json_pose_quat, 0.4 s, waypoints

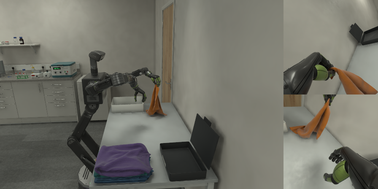R 430 -100 274, -14 -1 -99, 97 22 -14, 48, tips 15 15 125, 21 78 126, 4 78 125, -12 79 122, -27 81 109. L 623 120 351, 32 -28 -91, -68 60 -42, 0, tips 15 -40 126, 22 -53 126, 4 -49 127, -13 -47 122, -27 -48 109. Base. Camera 395 -1780 852, 3 95 -30, 100 -4 -2
{"right": {"position": [0.430, -0.100, 0.274], "rotation": [0.051, -0.624, -0.779, 0.047], "gripper": 0.048, "thumb": [0.015, 0.015, 0.125], "index": [0.021, 0.078, 0.126], "middle": [0.004, 0.078, 0.125], "ring": [-0.012, 0.079, 0.122], "little": [-0.027, 0.081, 0.109]}, "left": {"position": [0.623, 0.120, 0.351], "rotation": [0.089, -0.403, 0.889, -0.198], "gripper": 0.000, "thumb": [0.015, -0.040, 0.126], "index": [0.022, -0.053, 0.126], "middle": [0.004, -0.049, 0.127], "ring": [-0.013, -0.047, 0.122], "little": [-0.027, -0.048, 0.109]}, "base": [0.000, 0.000, 0.000]}

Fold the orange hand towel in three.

{"right": {"position": [0.430, -0.100, 0.273], "rotation": [0.050, -0.624, -0.779, 0.047], "thumb": [0.014, 0.015, 0.125], "middle": [0.004, 0.079, 0.125], "little": [-0.028, 0.080, 0.109]}, "left": {"position": [0.623, 0.119, 0.351], "rotation": [0.089, -0.403, 0.889, -0.199], "gripper": 0.001, "thumb": [0.020, -0.083, 0.102], "index": [0.018, -0.028, 0.114], "middle": [0.005, -0.035, 0.119], "little": [-0.028, -0.049, 0.109]}, "base": [-0.012, -0.091, -0.005]}
